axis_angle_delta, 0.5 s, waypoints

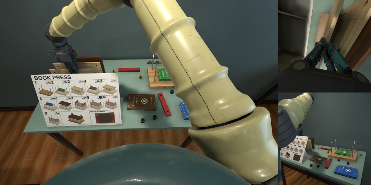R 808 208 172, 0 0 -100, 97 -23 0, 9. Head -14 52. Camera 124 -20 721, 60 -15 -79, -25 -97 0

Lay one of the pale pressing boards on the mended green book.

position: -0.4 -2.2 12.2; rotation: -0.13 -0.96 -0.26 0.2; gripper: 0.0
